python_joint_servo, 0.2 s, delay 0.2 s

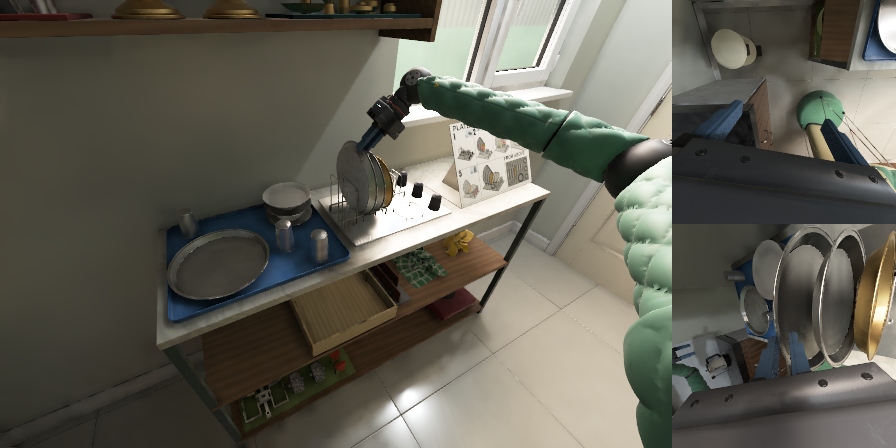R joints 90 52 -82 87 -54 76 15, 859 -250 264, -5 67 -74, 29 -70 -65, 15. L joints 92 97 -68 132 -74 107 -143, 443 529 310, 0 0 -100, 0 -100 0, 110. Torso joints 639. Base. Camera 145 -16 571, 77 -17 -62, -21 -98 0
right.servo_j([1.569, 0.900, -1.427, 1.510, -0.943, 1.332, 0.260])
right.gripper.move(0.015)
left.servo_j([1.603, 1.698, -1.190, 2.301, -1.294, 1.873, -2.497])
left.gripper.move(0.110)
torso.move(0.639)
base.move(0.000, 0.000, 0.000)

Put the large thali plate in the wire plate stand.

right.servo_j([1.589, 0.911, -1.421, 1.503, -0.941, 1.369, 0.259])
